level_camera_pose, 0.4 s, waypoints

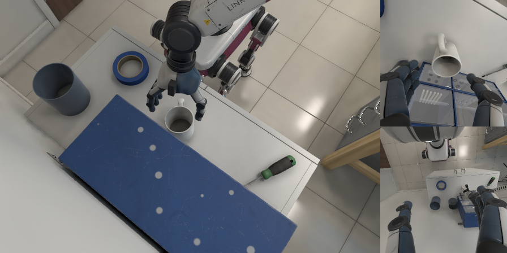R -89 191 554, 0 100 0, 80 0 -60, 126, tips 0 -75 145, 23 74 147, 0 74 147, -23 74 147. L -45 635 269, -11 96 -27, 94 1 -35, 98, tips 0 58 147, 23 -58 148, 0 -58 148, -23 -58 148. Camera 776, -2 95 32, 100 2 0
R478548389500600500580500440126t500500500i500500500m500500500r500500500 L489659317489596473594501465098t500500500i500500500m500500500r500500500

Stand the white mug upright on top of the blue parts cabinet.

L491669312489596473593500464108t500506498i500497499m500496499r500496500
